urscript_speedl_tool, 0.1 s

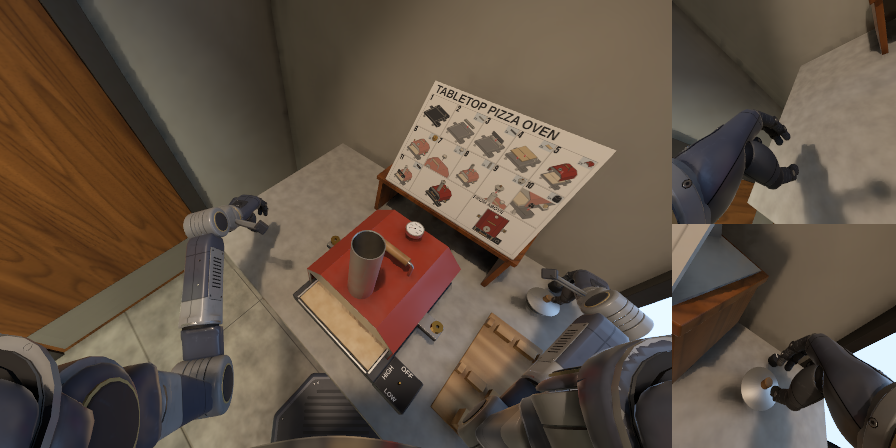R 588 647 255, 12 99 12, 70 -17 69, 32, tips 15 23 124, 24 70 125, 6 71 125, -10 40 66, -21 40 59. L -232 618 472, 4 98 21, -17 21 -96, 39, tips 15 -20 124, 24 -74 125, 6 -74 125, -10 -41 66, -21 -39 59. Base. Head 0 53. Camera 762, 0 80 59, 100 0 0

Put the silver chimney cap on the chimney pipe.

speedl(in_tool([-0.001, -0.012, 0.119, -0.05, -0.08, 0.08]), a=5) # right
rq_move(170) # right
set_thumb([0.000, 0.000, 0.000]) # right
set_index([0.000, 0.000, 0.000]) # right
set_middle([0.000, 0.000, 0.000]) # right
set_ring([0.000, 0.000, 0.000]) # right
set_little([0.000, 0.000, 0.000]) # right
speedl(in_tool([0.000, 0.000, 0.000, 0.00, 0.00, 0.00]), a=5) # left
rq_move(151) # left
set_thumb([0.000, 0.000, 0.000]) # left
set_index([0.000, 0.000, 0.000]) # left
set_middle([0.000, 0.000, 0.000]) # left
set_ring([0.000, 0.000, 0.000]) # left
set_little([0.000, 0.000, 0.000]) # left
set_base([0.000, 0.000, 0.00])
set_head([0.00, 0.00])
